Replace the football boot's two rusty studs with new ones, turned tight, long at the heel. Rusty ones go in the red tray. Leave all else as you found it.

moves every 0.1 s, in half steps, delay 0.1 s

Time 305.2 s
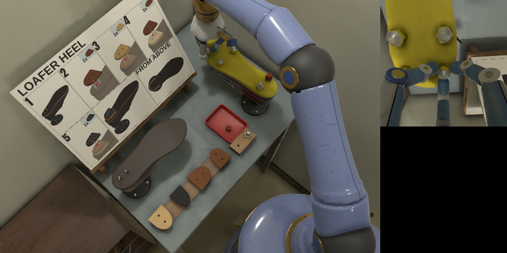C567 R501712405500600500403500477018t500484647i515509646m485508647e545637336

Rt500501500i496498500m500500499
R502500499499504498500t500501500i500499500m503498499
R500500500500512500500t500510495i490494494m514491493
R500500500500518500500t500517491i482489488m523486487
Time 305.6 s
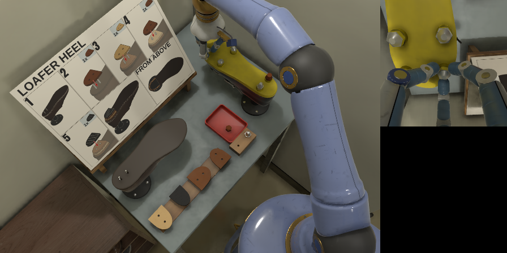C567 R501712405500600500402500481015t500485647i514507646m486508647e544637336

R500500500500520500500t500518490i480489487m522487486
R500500500500518500500i479490487m522485485
R501498497500518500500t500519489i476490484m523483483
R501498497500520500500t500521487i473489481m525481480
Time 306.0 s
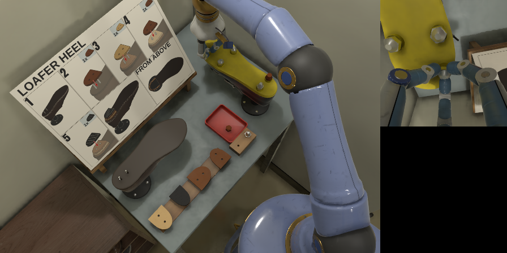C567 R501712405500600500400500492013t500486646i514505646m488509646e544637336

R500498500500520500500t500522487i472489481m526480479
R500498500500518500500m526479479
R499498498500512500500i471491481m525478479
R499498498500508500500
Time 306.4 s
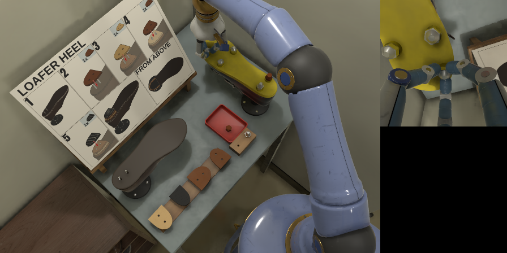C567 R501712405500600500400500505013t500487646i514504645m489510646e543637336

R499498498500506500500
R499498498500506500500i470493481m524477479
R500498500498508501500
R500498500498508501500
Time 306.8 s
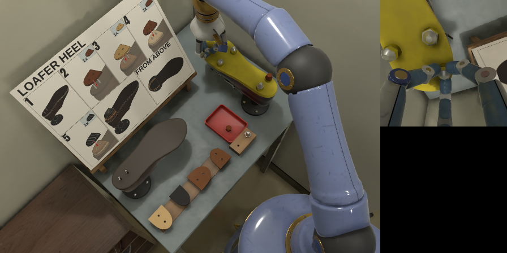C567 R501712405500600500400500510012t500487646i514504645m488510646e543636336

R500498500500506500500i470495482m524476479
R500498500500506500500
R500498500500508500500
R498498501500508500500i469495481m524483481
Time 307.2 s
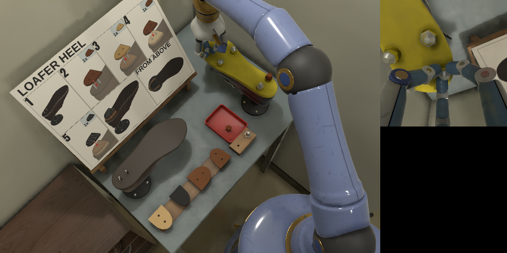C567 R501712405500600500401500514010t500488646i513504645m488504646e543636336

R498498501499506498500
R498498501499508498500
R498500501500508500500i469496481m525482480
R498500501500508500500
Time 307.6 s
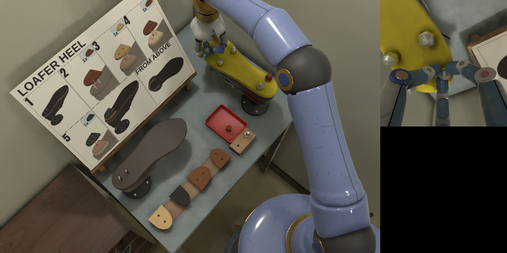C567 R501712404500600500402500520010t500488645i513504645m488505646e543636335

hold
R497500502497506499500i468497480m525482479
R497500502498508501500
R497500502500508500500
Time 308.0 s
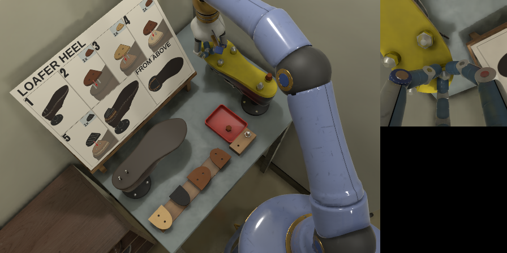C567 R501712404500600500403500524010t500488645i514504645m488505646e543636335

R497500502500508500500
R497498502497508499500
R497498502497508499500
R497498502500508500500t501519488i467498480m526481478
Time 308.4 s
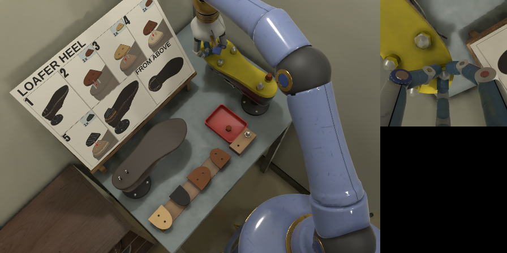C567 R501712404500600500404500528010t500488645i514504645m488505646e542636335

R498498501500508500500
R498498501498510501500
R497498502498514501500
R498498501500520500500
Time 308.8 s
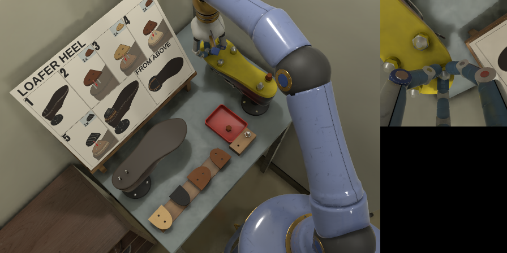C567 R501712404500600500406500535010t500488645i514504645m489506646e542636335

R497498502499520498500t501519489i466499480
R497500502499520498500
R498500501498520501500t501518489i466499479m526479477
R500498500498522501500t501520488i470493480m524480479
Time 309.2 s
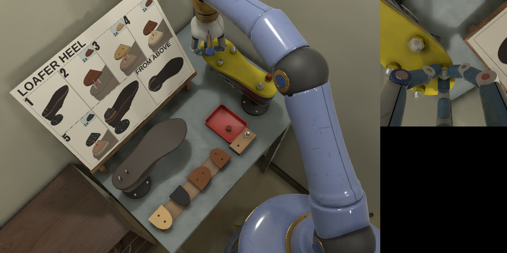C567 R501712404500600500412500548010t500488646i510510645m490507646e541636335

R498498501500522500500
R500500500500492500500
Rt501520488i470492480
hold
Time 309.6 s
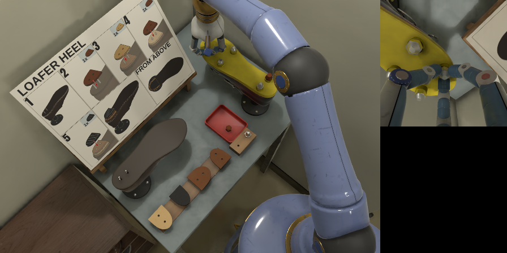C567 R501712404500600500412500548010t500488645i510510645m489506646e541635335

Rt501520488i471491480m524481480
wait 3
Rt501520488i471490480m524482480
hold
hold
Rt501512493i482493489m515488489
Rt500502499i497499499m503498499
Rt500499500i500501500m499500500
Rt500499500i501501500m498501500
Rt500498500i501501500m497501500
Rt500498500i501501500m497502500
Rt500494500i505502500m494504500
Rt500494500i506502500
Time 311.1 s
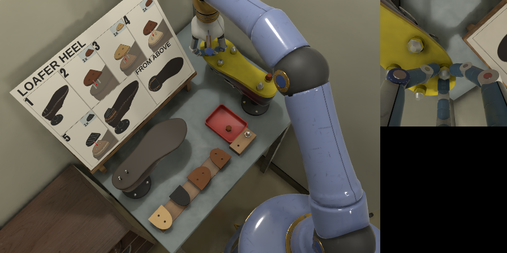C567 R501712404500600500412500548016t500485646i513511646m487508646e542636335

Ri505500500
Ri502499501
hold
R498496501t500499501
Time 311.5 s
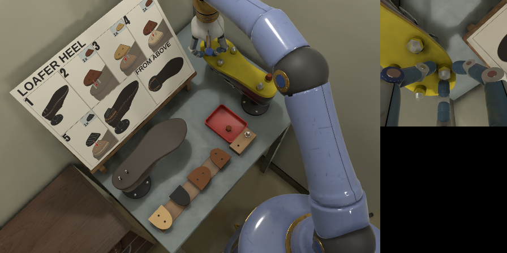C567 R501712404500600500412500548026t500479646i518511647m482511646e541636335

R498496501500492500500
R500498500500470500500
R502500499500444500500
R500500500500414500500
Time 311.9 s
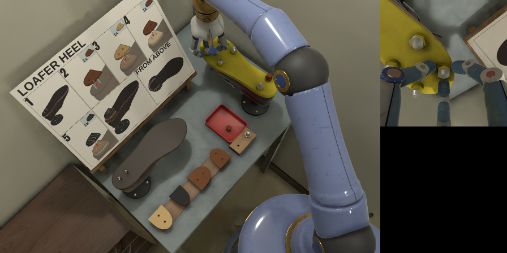C567 R501711405500600500404500529027t500478647i518511647m482511646e542636335

R500500500500402500500
R500500500500416500500
R502498499501440502500
R500498500501472502500
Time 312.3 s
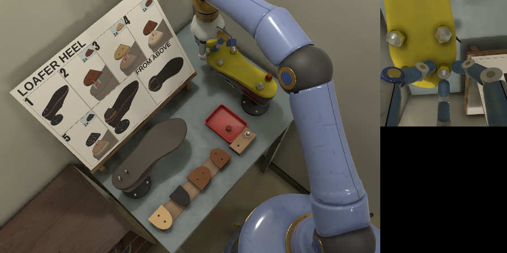C567 R501711405500600500403500474027t500478647i518511647m482511646e544637336

R500498500500492500500
hold
hold
R502500499t500505500i496497500m503498501
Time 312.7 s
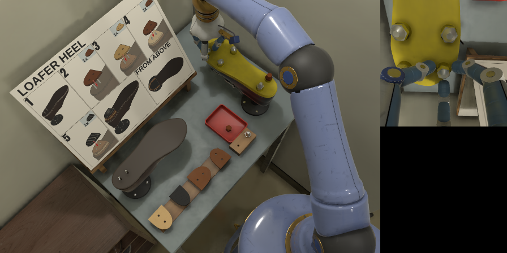C567 R501711405500600500406500467027t500478647i518511647m482511646e544637337

Rt500506500
Rt500506500i495497500m504497501
Rt500506500i495497500m505497500
Rt500506500i495497500m505497500
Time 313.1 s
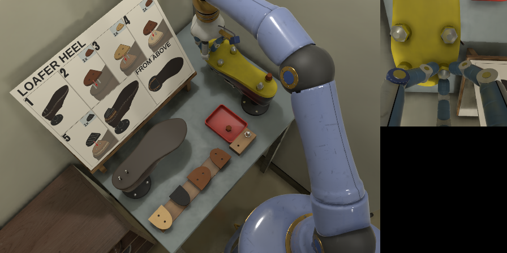C567 R501711405500600500406500467016t500485647i514508647m485509648e545637336

Rt500501499i497498499m502499499
Rt500510494i487492492m514492492
Rt500521486i474485480m527484479
Rt500526483i469483474m532481474
Rt500523486i472485478m528482478
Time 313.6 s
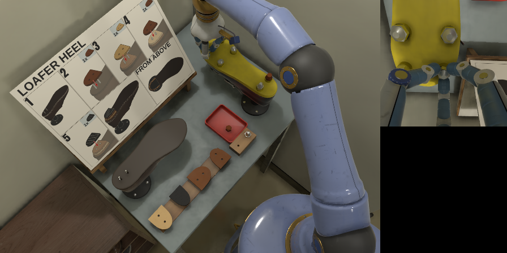C567 R501712405500600500406500467011t500487646i512506646m488508646e545637336

Rt500525484i469483475m530480475
Rt500528482i466482471m533479471
R499496498t500529481i465481469m534478469
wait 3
R499494498500506500500
R499494498500512500500
R499494498500516500500i464483468m533477469
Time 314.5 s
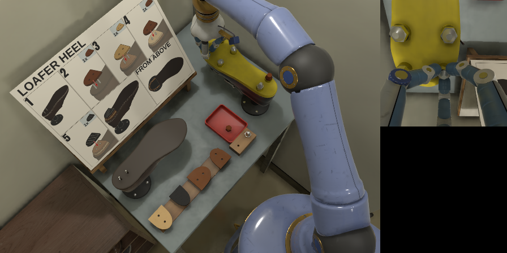C567 R501712405500600500405500470011t500487646i512505646m489508646e544637336

R499494498500516500500
R499494498500516500500
R499494498500516500500
R497494499500516500500
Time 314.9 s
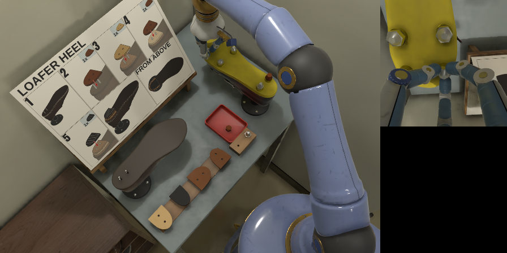C567 R501712405500600500402500479011t500487646i513504646m490509646e544637336

R497494499500514500500t500529480i462485468m531475470
R499494498501516502500
R499496498501516502500i461486468m529474470
R499496498500516500500
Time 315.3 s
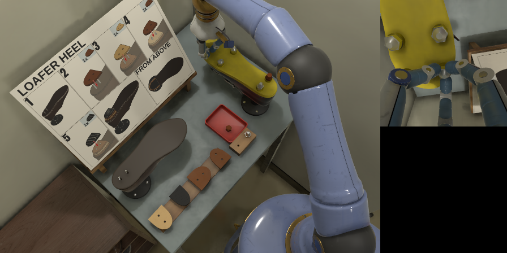C567 R501712405500600500400500491011t500487646i513503646m491510646e543637336

R497496499500516500500t501529480i461487468m529472470
R497496499500516500500
R497494499501516502500t501529480i460489468m528471470
R497494499501516502500
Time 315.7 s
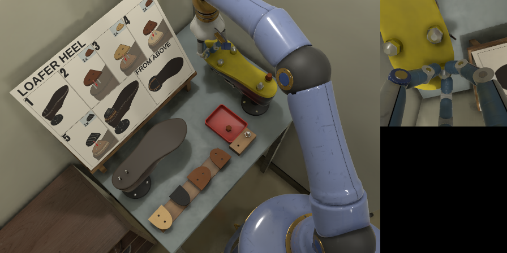C567 R501712405500600499400500500011t500487646i513503646m491511646e543637336

R498494501502516499500t501529480i460490468m527469470
R499494503502516499500
R499494503500516500500t501530480i462492470m528468469
R500494504501516502500
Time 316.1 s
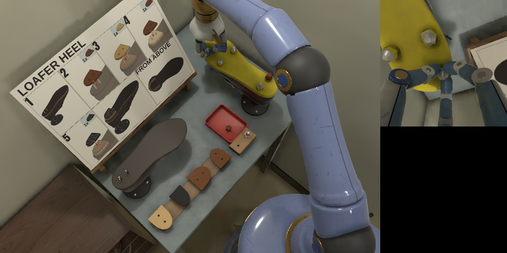C567 R501712404500600499401500512010t500487646i511501645m490511646e542636335

R500494504501516502500t501529480i461494470m527467468
R500494504500516500500t501530480i461495470m527466468
R500494504500516500500t501529480i461496470
R500494504502516499500t501530480m526465468
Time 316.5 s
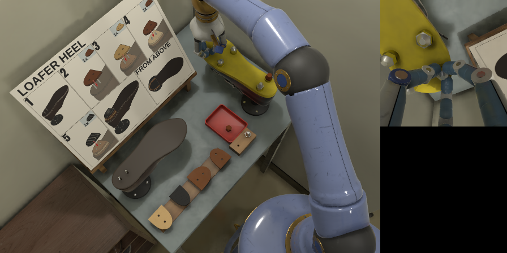C567 R501712404500600499402500522010t500487646i511500645m491511646e542636335

R500494504503516501500t502530480i461497471
R501494506501512502500t502530479i461498471m525463467
R501494506500508500500t502530479i461499471
R501494506502508499500t502530479i461500471m524462466
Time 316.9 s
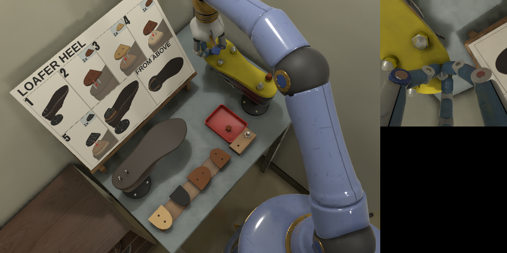C567 R501712404499600499404500529010t500487646i511500645m491512646e542636335

Rt502530479m524461466
R501494506500508500500t502530479i461501472
R501494506500508500500t502530479i461502472m523460466
Rt502530479i460503472
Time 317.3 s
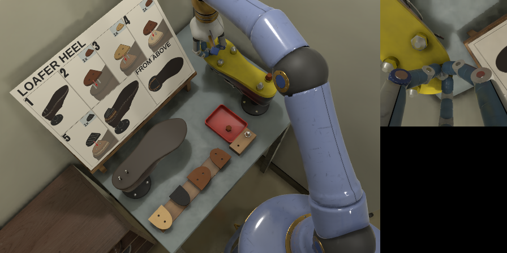C567 R501712404500600499405500532010t500487646i511500645m491512646e541636335

R501494506503506501500t502530479
R501494506502508499500t502529480i460504472
R501494506500508500500t503529480
R501494506500508500500t503529480
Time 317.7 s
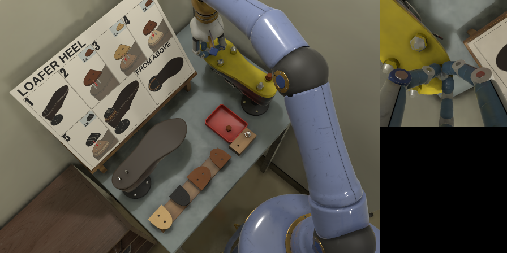C567 R501712404500600499406500535010t500488646i511500645m491513646e541636335

R501494506501508502500t503529480
R501494506502508499500t503529480
R501494506502508499500t503529480
R501494506500508500500t503529480
